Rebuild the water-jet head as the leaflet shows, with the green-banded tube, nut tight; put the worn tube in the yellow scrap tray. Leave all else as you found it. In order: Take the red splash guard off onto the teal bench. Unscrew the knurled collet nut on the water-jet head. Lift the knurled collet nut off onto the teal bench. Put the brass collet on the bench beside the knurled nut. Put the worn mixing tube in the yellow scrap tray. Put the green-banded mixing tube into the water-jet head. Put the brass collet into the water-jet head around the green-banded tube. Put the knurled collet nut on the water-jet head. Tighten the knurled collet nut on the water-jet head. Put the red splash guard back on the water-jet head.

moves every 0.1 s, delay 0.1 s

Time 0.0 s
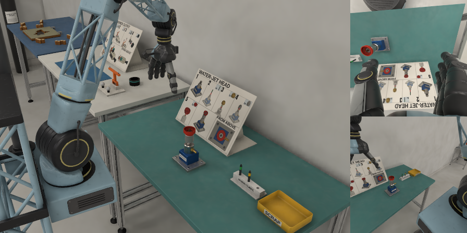C530 R492660610500600500454500589152t500408676i530590678m500590678r470590678e457540512

hold
R502501497t500503500i500497500m500497500r500497500
R504502493t500507500i500493500m500493500r500493500
R509503486t500510500i500490500m500490500r500490500
R513504479t500510499i500490499m500490499r500490499
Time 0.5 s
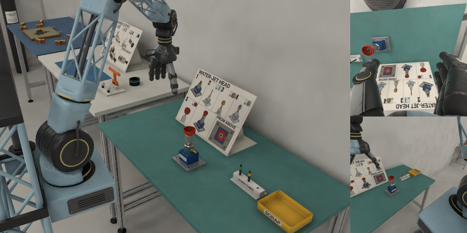C530 R494661607500600500454500589144t500415677i530582679m500582679r470582679e457540510

R517506472t500509499i500490499m500490499r500490499
R520507467t500507500i500490500m500490500r500490500
R522507464t500506500i500490500m500490500r500490500
R522507464t500507500i500490500m500490500r500490500
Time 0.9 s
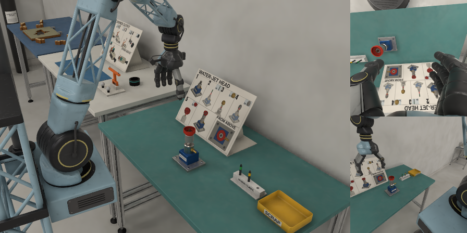C530 R502664594500600500454500589122t500424676i530569678m500569678r470569678e456538504

R521507464t500507499i500489500m500489500r500489500
R521506464t500508499i500489500m500489500r500489500
R521508463t500508500i500495500m500495500r500495500
R522510464t500509500i500495500m500495500r500495500
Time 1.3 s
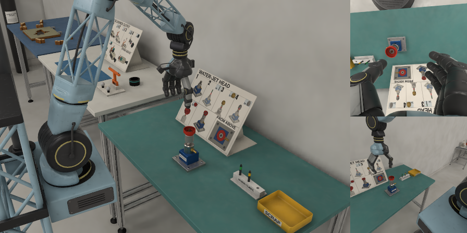C530 R510667579500600500454500589101t500433676i530557678m500557678r470557678e456536498

R521516468t500510500i500496500m500496500r500496500
R518525472t500503500i500499500m500499500r500499500
R513529480t500506500i500495500m500495500r500495500
R507528487t500499500i500498500m500498500r500498500
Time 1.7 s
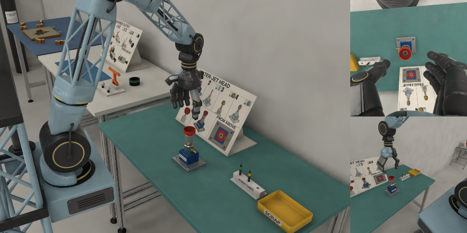C530 R518676567499600500454500589091t500440676i530554678m500554678r470554678e460537496

R502522494t500503500i500499500m500499500r500499500
R499516498t500504500i500498500m500498500r500498500
R500509500t500514500i500493500m500493500r500493500
Rt500501500i500501500m500501500r500501500
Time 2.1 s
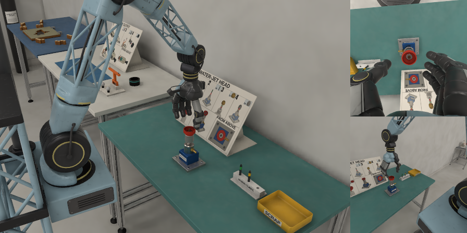C530 R518684566500600500454500589081t500445676i530550678m500550678r470550678e463539497

Rt500503500i500501500m500501500r500501500
Rt500496500i500504500m500504500r500504500
Rt500500499i500499500m500499500r500499500
R500503500t500500499i500499500m500499500r500499500
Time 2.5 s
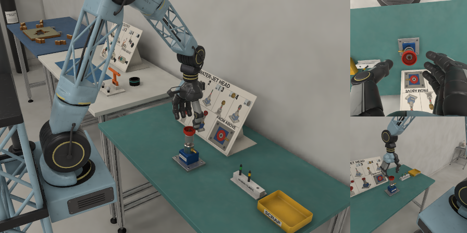C530 R518684566500600500454500589082t500446676i530552678m500552678r470552678e463539497

R500507500t500508500i500496500m500496500r500496500
R500513500t500502500i500498500m500498500r500498500
R500518500t500505500i500497500m500497500r500497500
R500521500t500499500i500499500m500499500r500499500
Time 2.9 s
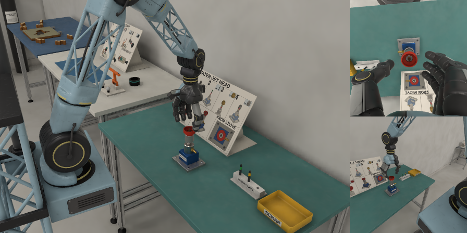C530 R518689566500600500454500589075t500450676i530549678m500549678r470549678e466540499

R500522500t500499500
R500518500t500499500
R500512501
R500506501
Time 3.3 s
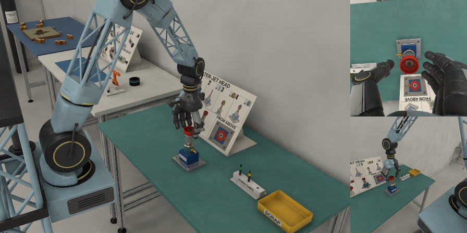C530 R518696566500600500454500589075t500450676i530548678m500548678r470548678e471543502

hold
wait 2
Rt500504500i500496500m500496500r500496500
R501500500t500505500i500495500m500495500r500495500
Rt500505500i500495500m500495500r500495500
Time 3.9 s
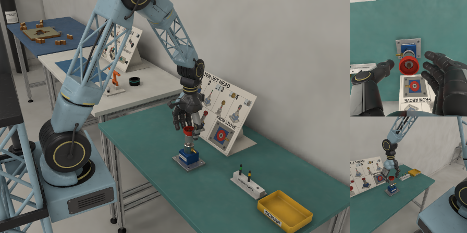C530 R518697566500600500454500589072t500451676i530547678m500547678r470547678e471543503

Rt500505500i500495500m500495500r500495500
Rt500505500i500495500m500495500r500495500
Rt500505500i500495500m500495500r500495500
Rt500505500i500495500m500495500r500495500
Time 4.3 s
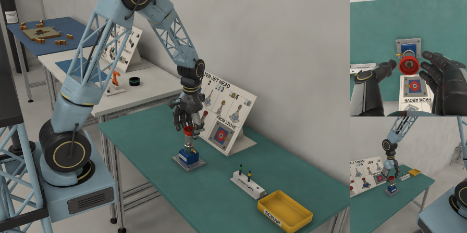C530 R519697566500600500454500589062t500456676i530541678m500541678r470541678e471543503

Rt500505500i500495500m500495500r500495500
Rt500505500i500495500m500495500r500495500
Rt500505500i500495500m500495500r500495500
Rt500505500i500495500m500500499r500495500
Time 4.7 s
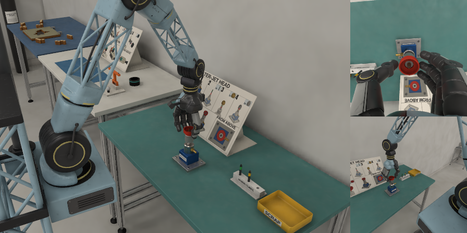C530 R519697566500600500454500589050t500462676i530535678m500536678r470535678e471543503

Rt500505500i500495500m500501500r500495500
Rt500499500i500495500r500495500
Rt500499500i500495500r500495500
Ri500495500r500495500
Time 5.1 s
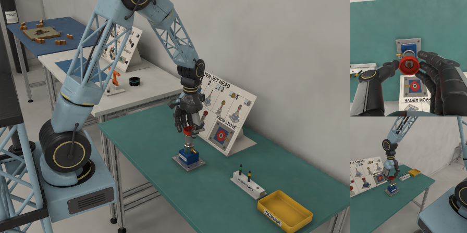C530 R519697566500600500454500589049t500465676i530529678m500537678r470529678e471543503

Ri500495500r500495500
Ri500495500r500495500
R500498500i500495500r500495500
R500497500i500495500r500495500
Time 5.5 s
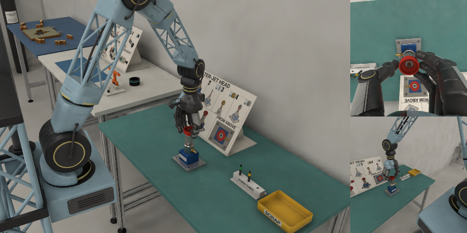C530 R519697566500600500454500589050t500464676i530523678m500537678r470523678e471543503

R500495500i500495500r500495500
R500494500i500495500r500495500
R500492500i500495500r500494500
R499491500i500500499r500494500
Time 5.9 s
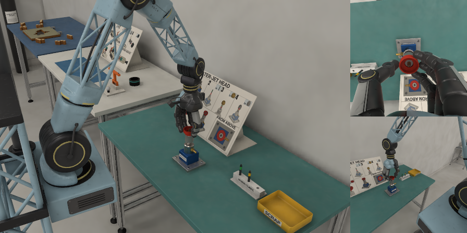C530 R519695566500600500454500589050t500464676i530518679m500537678r470518679e470542502

R499490500i500501499r500493499
R500490499r500492499
R500491499r500493499
R500491500t500501499m500499499r500499499
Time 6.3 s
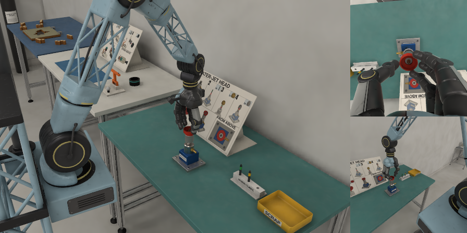C530 R519691566500600500454500589050t500463676i530518678m500537678r470512679e468541500

R499491500t500512497i500495498m500493498r500496497
R500491500t500522494i500489497m500488498r500491496
R500493500t500501501i500499501m500499501r500498501
R500494500t500497502i500499502m500499501
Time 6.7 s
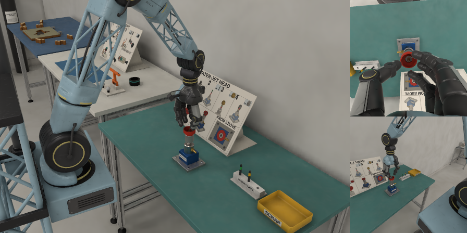C530 R519687566500600500454500589029t500477673i530512676m500529677r470504675e465540499

R500496500t500497503i500499502m500497501
R501497500t500502501i500496500m500496500
Rt500504501i500495500m500496500
Rt500504500i500495500m500496500
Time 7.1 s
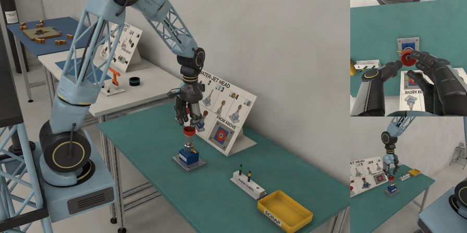C530 R519686566500600500454500589030t500473676i530511678m500527678r470507678e465540498

Rt500505500m500496500
Rt500505500m500496500
Rt500505500m500496500
Rt500505500m500496500
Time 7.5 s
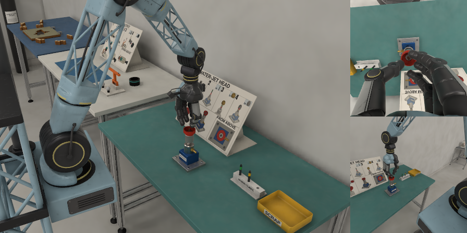C530 R519686566500600500454500589021t500479676i530507678m500523678r470507678e465540498

Rt500505500m500496500
Rt500505500m500496500
Rt500505500m500496500
Rt500501500i500506500m500495500r500507500
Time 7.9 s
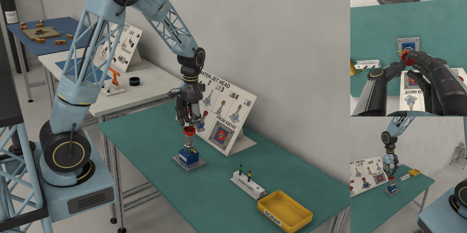C530 R519686566500600500454500589010t500484676i530507678m500518678r470507678e465540498

Rt500496500i500510500m500499500r500510500
R499500500t500492500i500513500m500504500r500512500
Rt500489500i500512500m500509500r500512500
Rt500488500i500512500m500511500r500512500
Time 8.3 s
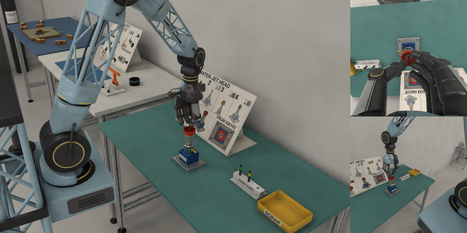C530 R518686566500600500454500589014t500481676i530517678m500518678r470517678e465539498

Rt500488500i500512500m500512500r500512500
Rt500488500i500512500m500511500r500512500
Rt500488500i500511500m500511500r500511500
Rt500488500i500511500m500511500r500511500
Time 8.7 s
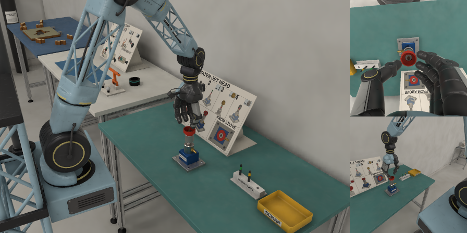C530 R518686566500600500454500589042t500467676i530532678m500532678r470532678e465539498

Rt500488500i500511500m500512500r500511500
Rt500490500i500510500m500510500r500510500
hold
hold
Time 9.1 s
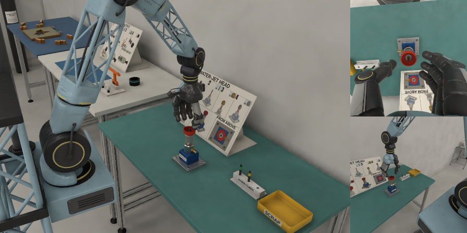C530 R518686566500600500454500589067t500454676i530545678m500545678r470545678e465539498

Ri500501500
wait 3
R500501500
R500502500
R500503500
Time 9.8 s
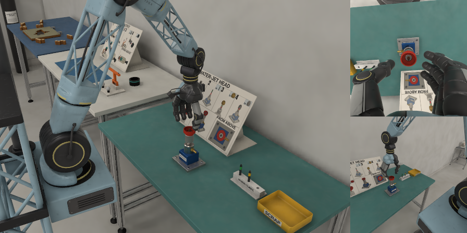C530 R518686566500600500454500589071t500452676i530546678m500546678r470546678e465540499

R500504500
R500504500
R500505500
R500505500
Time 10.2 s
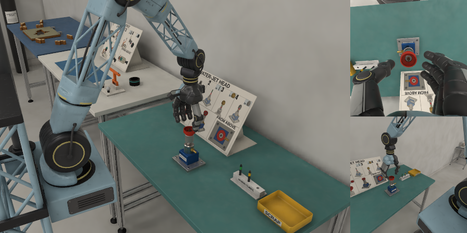C530 R518688567500600500454500589071t500452676i530546678m500546678r470546678e466540499

R501506500
R500506500
R500507500
R499509500
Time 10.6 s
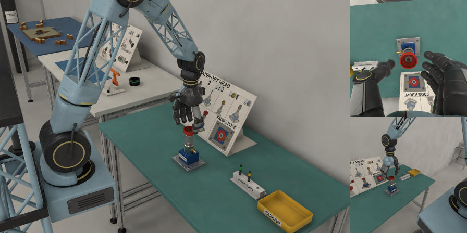C530 R519691567500600500454500589071t500452676i530546678m500546678r470546678e468541500

R499510500
R500511500
R500511500
R500511499
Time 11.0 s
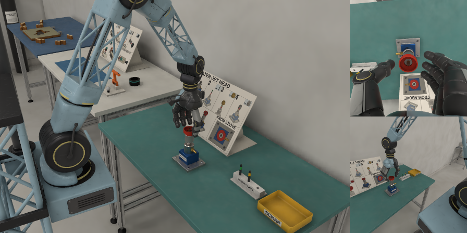C530 R518695567500600500454500589071t500452676i530546678m500546678r470546678e470543502

R500510499
R500509500
R500507500
R500504500
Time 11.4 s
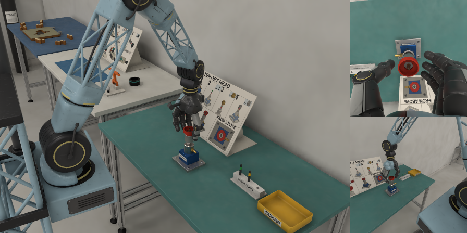C530 R518699567500600500454500589071t500452676i530546678m500546678r470546678e472544504

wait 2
Rt500501500i500499500m500499500r500499500
Rt500504500i500496500m500496500r500496500
Rt500505500i500495500m500495500r500495500
Rt500505500i500495500m500495500r500495500
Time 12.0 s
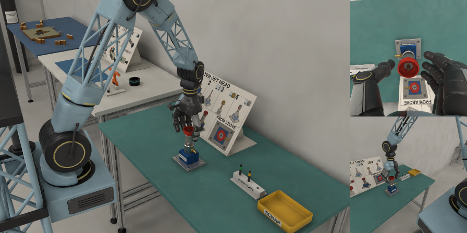C530 R518699566500600500454500589069t500453676i530545678m500545678r470545678e472544504

Rt500505500i500495500m500495500r500495500
Rt500505500i500495500m500495500r500495500
Rt500505500i500495500m500495500r500495500
Rt500505500i500495500m500495500r500495500
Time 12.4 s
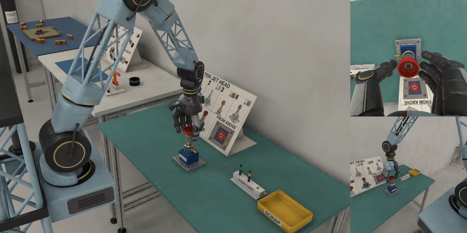C530 R518699566500600500454500589056t500459676i530538678m500538678r470539678e472544504

Rt500505500i500495500m500495500r500495500
Rt500506500i500495500m500495500r500495500
Rt500506500i500495500m500495500r500495500
Rt500501500i500495500m500495500r500495500
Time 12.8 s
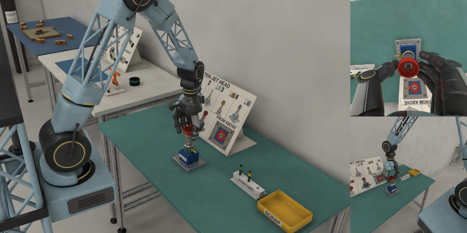C530 R518699566500600500454500589045t500465676i530532678m500533678r470533678e472544504

R500500500i500495500m500495500r500495500
Ri500495500m500501500r500495500
Ri500495500m500501500r500495500
Ri500495500r500495500
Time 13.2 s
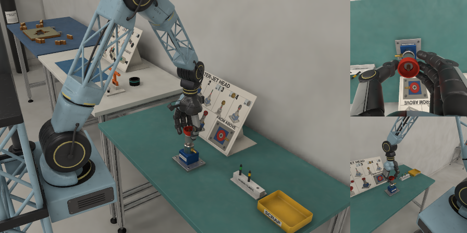C530 R518699566500600500454500589043t500464676i530526678m500531678r470527678e472544504

Ri500495500r500495500
Ri500495500r500495500
R500500500i500495500r500495500
Ri500495500r500495500
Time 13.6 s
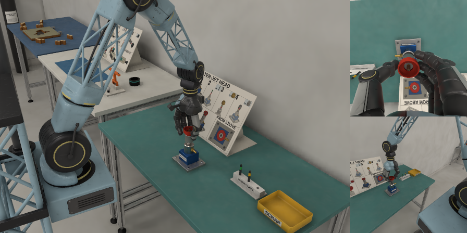C530 R518699566500600500454500589043t500464676i530520678m500531678r470521678e472544504

Ri500495500r500495500
Ri500495500r500495500
Ri500495500r500495500
Ri500495500r500495500
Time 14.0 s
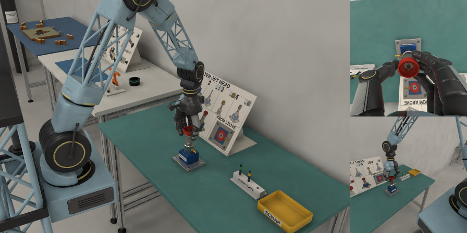C530 R518699566500600500454500589043t500464676i530515678m500531678r470515678e472544504

Ri500495500r500495500
Ri500495500r500495500
Rt500503499i500499499m500498499r500499499
Rt500514496i500495497m500493498r500495497
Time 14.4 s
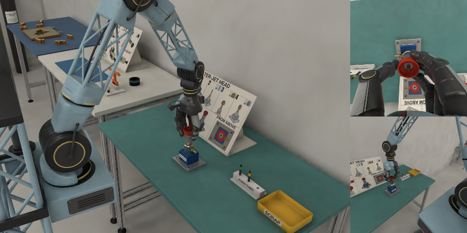C530 R518699567500600500454500589043t500465676i530510678m500531678r470510678e472544504

Rt500524492i500490495m500488497r500490495
Rt500528490i500487494m500486496r500487494
Rm500486496
Rt500523491i500490496m500486496r500490496
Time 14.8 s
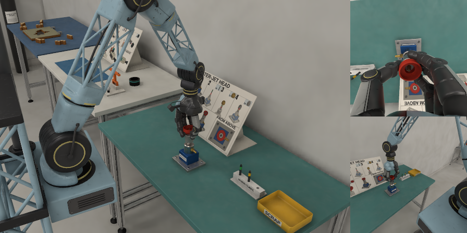C530 R519699566500600500454500589023t500480672i530500673m500526677r470500673e472544504

R499500501t500513496i500496500m500485497r500496500
R499500501t500513496m500485497r500497501
R499499501t500514495i500498500
R499498501t500516494i500497499m500484495r500497499
